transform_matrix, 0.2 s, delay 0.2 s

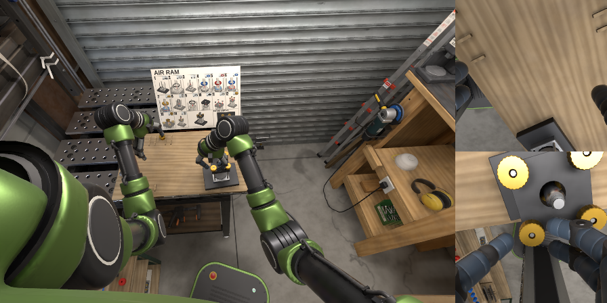R 464 190 169, 0 0 -100, 29 -96 0, 29, tips 0 -24 145, 12 22 146, -12 22 147. L 479 453 185, -1 0 -100, 99 -17 -1, 110, tips 0 64 145, 12 -63 147, -12 -63 147. Base. Camera 102 23 859, 53 16 -83, 29 -96 0
right matrix: 0.957 0.292 0.000 0.464 0.292 -0.957 -0.004 0.190 -0.001 0.003 -1.000 0.169; gripper: 0.029; thumb: 0.000 -0.024 0.145; index: 0.012 0.022 0.146; middle: -0.012 0.022 0.147
left matrix: 0.172 0.985 -0.007 0.479 0.985 -0.172 -0.004 0.453 -0.005 -0.006 -1.000 0.185; gripper: 0.110; thumb: 0.000 0.064 0.145; index: 0.012 -0.063 0.147; middle: -0.012 -0.063 0.147
base: 0.000 0.000 0.000

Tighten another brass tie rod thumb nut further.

right matrix: 0.956 0.292 0.001 0.464 0.292 -0.956 -0.003 0.191 0.000 0.003 -1.000 0.157; thumb: 0.000 -0.023 0.145; middle: -0.012 0.022 0.146
